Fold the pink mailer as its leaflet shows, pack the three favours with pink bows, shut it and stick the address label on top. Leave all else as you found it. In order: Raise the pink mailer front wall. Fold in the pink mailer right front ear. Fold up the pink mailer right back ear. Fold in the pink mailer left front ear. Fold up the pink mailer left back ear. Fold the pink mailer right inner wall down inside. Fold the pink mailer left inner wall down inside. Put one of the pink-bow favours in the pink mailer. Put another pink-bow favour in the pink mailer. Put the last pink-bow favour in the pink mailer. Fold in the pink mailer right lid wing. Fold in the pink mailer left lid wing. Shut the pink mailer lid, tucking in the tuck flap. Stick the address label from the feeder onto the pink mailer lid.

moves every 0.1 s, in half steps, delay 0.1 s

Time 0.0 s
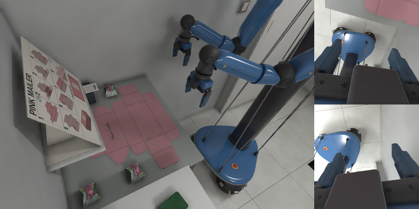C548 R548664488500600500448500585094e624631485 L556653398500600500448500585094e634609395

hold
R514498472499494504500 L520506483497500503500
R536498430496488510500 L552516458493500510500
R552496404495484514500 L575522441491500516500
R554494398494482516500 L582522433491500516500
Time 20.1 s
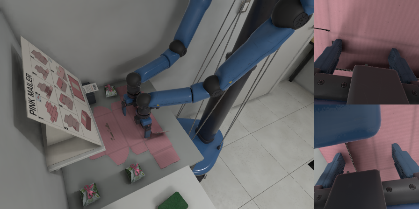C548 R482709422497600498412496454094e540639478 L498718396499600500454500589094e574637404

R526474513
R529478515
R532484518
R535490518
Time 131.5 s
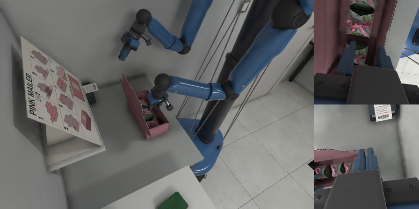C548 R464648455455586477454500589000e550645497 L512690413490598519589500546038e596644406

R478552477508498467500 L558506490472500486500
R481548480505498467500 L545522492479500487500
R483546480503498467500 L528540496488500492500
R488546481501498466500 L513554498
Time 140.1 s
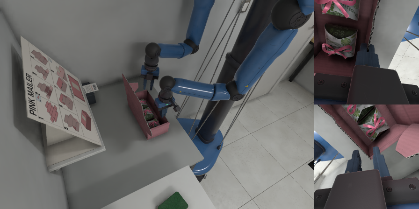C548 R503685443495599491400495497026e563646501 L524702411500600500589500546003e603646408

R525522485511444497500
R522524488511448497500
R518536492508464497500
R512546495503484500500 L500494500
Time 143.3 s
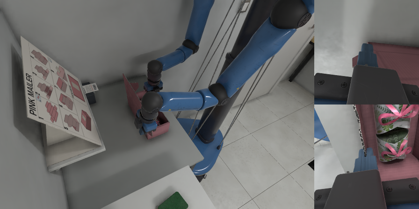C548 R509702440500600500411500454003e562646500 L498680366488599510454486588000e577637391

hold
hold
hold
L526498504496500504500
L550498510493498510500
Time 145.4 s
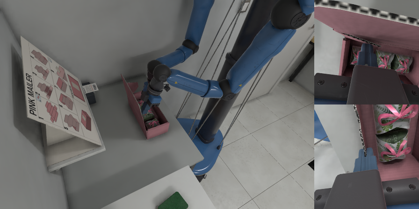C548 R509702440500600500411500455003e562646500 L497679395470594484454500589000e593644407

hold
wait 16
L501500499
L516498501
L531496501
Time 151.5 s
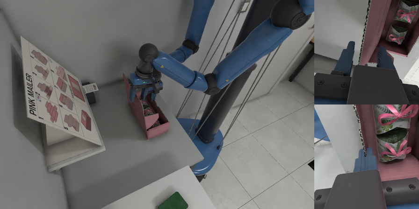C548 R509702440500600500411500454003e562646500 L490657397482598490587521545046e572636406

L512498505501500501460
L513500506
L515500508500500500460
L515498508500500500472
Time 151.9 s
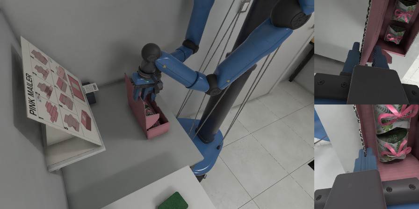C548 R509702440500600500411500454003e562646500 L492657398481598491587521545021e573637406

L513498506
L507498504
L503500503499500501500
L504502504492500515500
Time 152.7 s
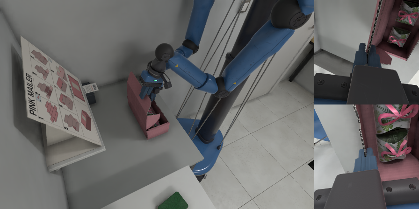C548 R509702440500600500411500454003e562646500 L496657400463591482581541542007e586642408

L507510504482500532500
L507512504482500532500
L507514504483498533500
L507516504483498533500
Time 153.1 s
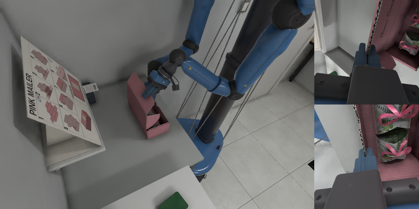C548 R509702440500600500411500454003e562646500 L499659401442576470567565535007e603646409

L507516504482500532500
L506516503482500532500
L506518503483500533500
L504518501483500533500
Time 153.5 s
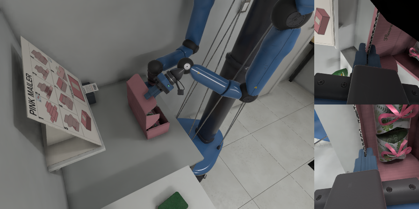C548 R509702440500600500411500454003e562646500 L500661402426555461548584525007e618646407

L504518501485500532500
L504518501483500531500
L503518500483500531500
L503516500483500533500
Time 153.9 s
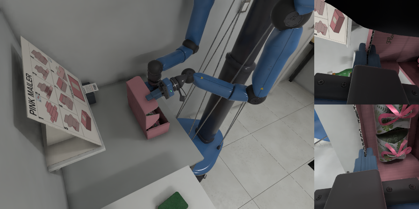C548 R509702440500600500411500454003e562646500 L501664403415530456526596514007e626645404

L503516500483500533500
L501518499483500531500
L500518497483500531500
L501518499485500532500
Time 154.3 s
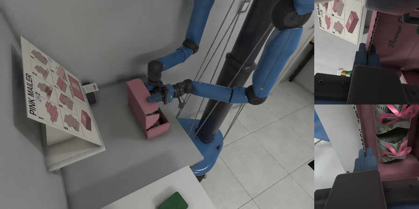C548 R509702440500600500411500454003e562646500 L502667403411502454502600501007e627645403

L501514499486500528500
L499504499497500506500
L497496497509500481500
L500490497514500472500
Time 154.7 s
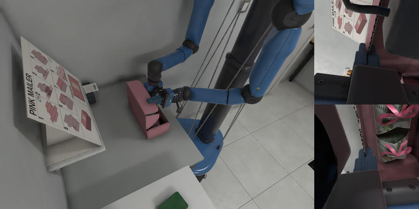C548 R509702440500600500411500454003e562646500 L501669403412490454491600496007e623646404

L501488499514500472523
L500488497514500472500
L498488496515500471500
L497488497515500471500
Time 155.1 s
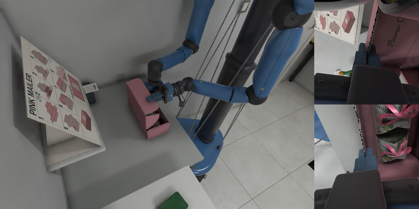C548 R509702440500600500411500454003e562646500 L502666403412515454513599507015e627645403

L496488499515500471500
L497486500515500471500
R500500500500500500524 L500486500515500471500
L506480503515500471500
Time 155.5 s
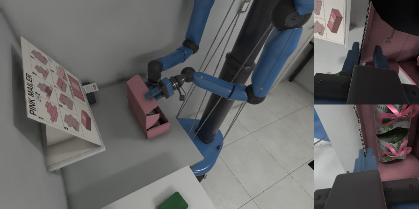C548 R509702440500600500411500454003e562646500 L501663402419540458535592519030e626645404

L510474507515500471500
L516474509515500471500
R500492500 L520474510515500471500
R502464507 L523474513515500471500
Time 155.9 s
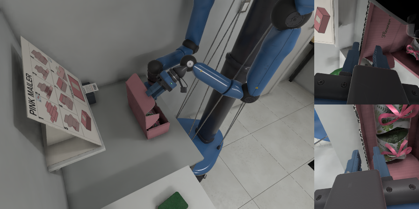C548 R509702440500600500411500454027e562646500 L504658404430561464554579529030e620646406

R502436515499504501500 L519472515514500470540
R492444530490520508500 L486464506517500464540
R477466547484538515500 L448458498521500459540
R468478557480546517500 L429464495522498458536
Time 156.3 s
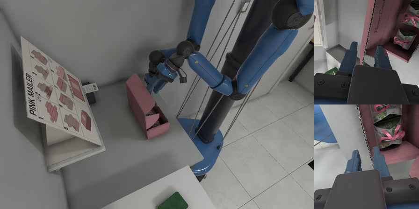C548 R508691445496600495407494464027e564646503 L504650406448581474572559537043e605646409

R465482560480548517500 L427480491522498458500
R465482560480548517500 L431510487519500461500
R466482558481546518500 L441534485517500469500
R465482554481546518500 L468526490509500484500
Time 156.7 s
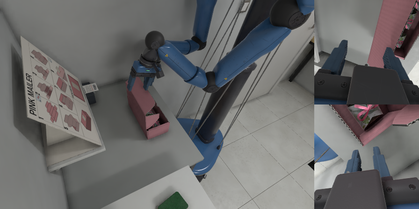C548 R500687458479596484402479502027e576645511 L488649404476596487586528544072e573636409

R463484547478548518503 L493508496
R462488533474548514500 L503500500500500500500
R461494522468548506500 L501500501
R460498512462548501500
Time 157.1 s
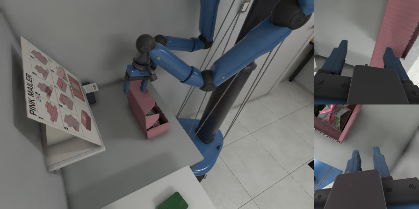C548 R492684467462590477413474541029e585644513 L486651403480598490587522544072e567633408

R458498505460548499500
R456498498459548498500
R457498494459548498500
R459498495459548498500
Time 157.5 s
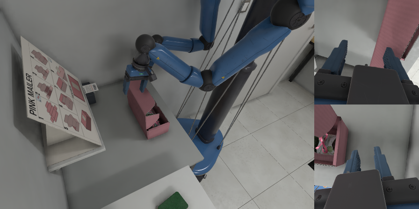C548 R482684468452581466435494576030e587644510 L485652403480598490587522544072e567633408

R459498495459548498500
R457500497457548499500
R457500497457548499500
R456502495459548498500
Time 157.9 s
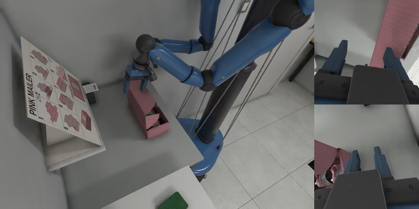C548 R473684467440570462467522592030e586644509 L485652403480597490587522544072e567633408

R456504492459546498500
R456506495457540497500
R453508495453532495500
R450510498453528495500
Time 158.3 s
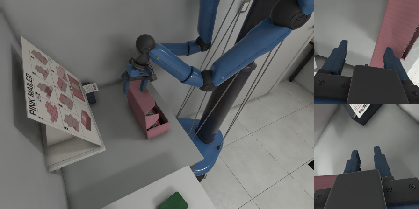C548 R462685465429559462498553585030e582645508 L485652403480597490587522544072e567633408

R450512498453526495500
R449514497453524495500
R447514496453524495500
R449514497453524495500
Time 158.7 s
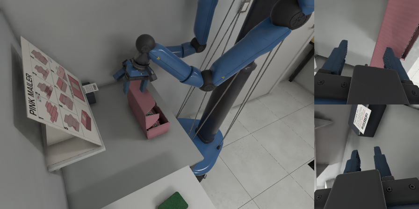C548 R451688465423547457515580559030e574646506 L485652403480597490587522544072e567633408

R450514498453524495500
R452514497453524495500
R455514497456522495500
R472510499473514497500
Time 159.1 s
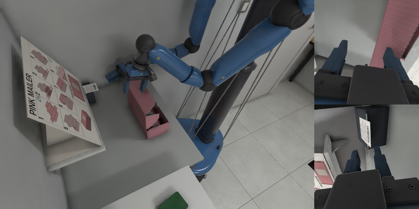C548 R439691464416534457526594523030e565646504 L485652403480597490587522544072e567633408

R490504499490506499500
hold
hold
hold
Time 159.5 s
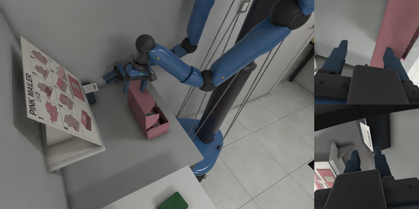C548 R437692464415531458528595513030e561646503 L485652403480597490587522544072e567633408

hold
L516518509503498494503
L532534518505498491492
L538542521505498491500
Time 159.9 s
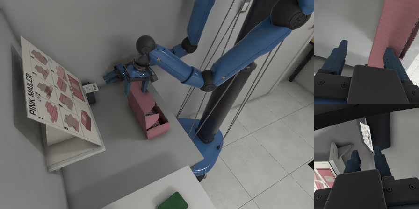C548 R437692464415531458528595513030e561646503 L488655404483598491587519545072e568634408

L536542519505500491483
L531546517505500488500
L528552514505500488483
L522552512505500491500
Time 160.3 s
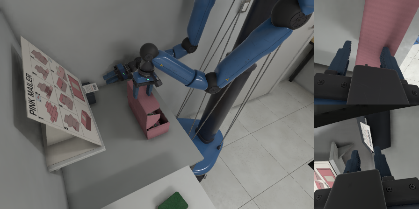C548 R437692464415531458528595513030e561646503 L495664408491599495588511546056e573637409

L520550510505500491500
L522542512
L528534514497500503500
L528528514491500516500
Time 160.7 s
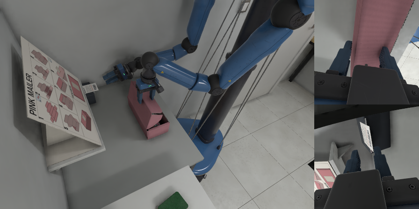C548 R437692464415531458528595514030e561646503 L500674411495600498588505547056e578639409

L523522513486500528500
L520520510483500531500
L519522509482500532500
L516524509482500532500
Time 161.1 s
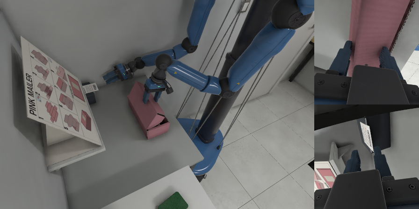C548 R437692464415531458528595513030e561646503 L506679414477596488585526545056e593644410

L516524509483500533500
L515526508485500532500
L513528506483500531500
L512528505482500532500
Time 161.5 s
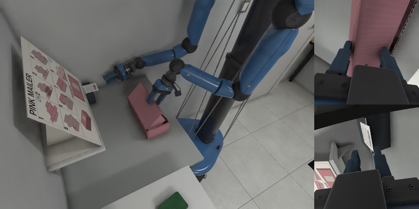C548 R437692464415531458528595513030e561646503 L509684416455586476576551540057e610646409

L509530505482500532500
L507530504483500531500
L507526504486502528508
L507514504497502506500
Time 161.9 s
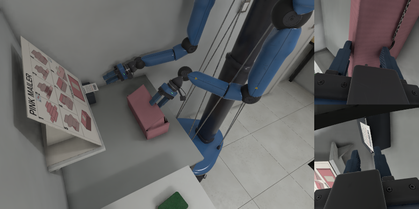C548 R437692464415531458528595513030e561646503 L512690417437569466561572532057e621646405

L507504504510500482500
L506502503515500471500
L506498503517500469500
L507498504517500469500
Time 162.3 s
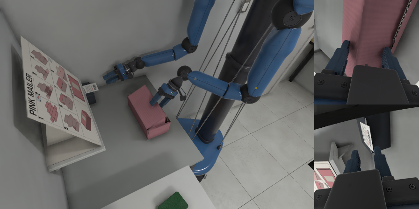C548 R437692464415531458528595513030e561646503 L513691418446579472570561537065e620646405

L506496505515500471500
L507498504515500471500
L507502504515500471500
L513512506515500471500
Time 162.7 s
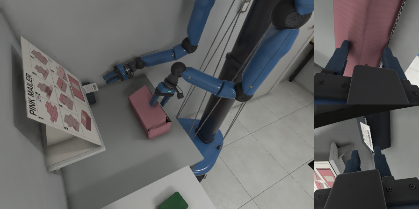C548 R437692464415531458528595514030e561646503 L515690419464592482581540543066e613646408

L516524509513500474500
L515538508506500484500
L510544504503500494500
L506538500504500496500
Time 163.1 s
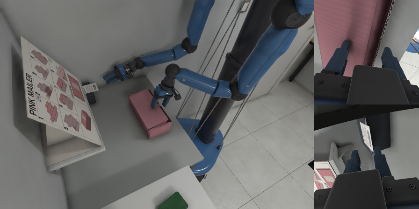C548 R437692464415531458528595514030e561646503 L517696420478597489586524545065e608646409

L503526500503500494500
L500514500501500496500
L500512500503500497460
L497510497503500497460
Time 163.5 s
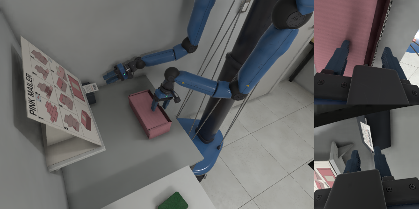C548 R437692464415531458528595513030e561646503 L518700420480597490586522545066e607646409

L493510496500500497460
L491508495
L497510497501500496470
L500512500
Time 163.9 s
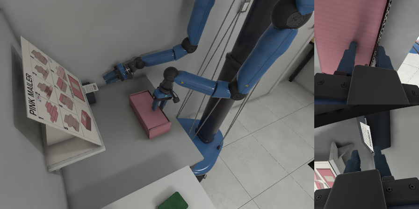C548 R437692464415531458528595514030e561646503 L516699419479597489586523546037e606646409

hold
hold
hold
hold
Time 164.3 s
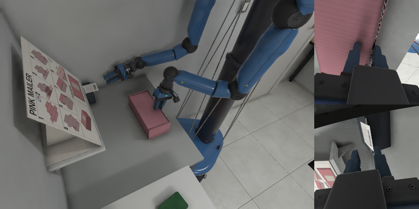C548 R437692464415531458528595513030e561646503 L517699420480598490586522546027e606646409

L497514497501500499506
hold
hold
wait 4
R484514491499498501500 L497508497
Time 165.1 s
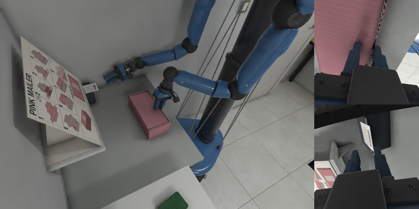C548 R437692464415531458528595513030e561646503 L517699420481598490586522546027e606646409

R469526483497498506500 L499502499501500499516
R462530482497500506500 L501496499
R464528483499500504500 L503492500
R467518483499500504500 L503474503
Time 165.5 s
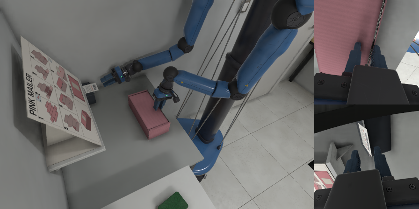C548 R432696461414527457525596512030e553645501 L517698420481598490586521546023e606646409

R474508484 L506454503
R475504486 L514450488501492501500
R475502486500500500470 L524458468503480503500
R482500490 L535470446506470505500
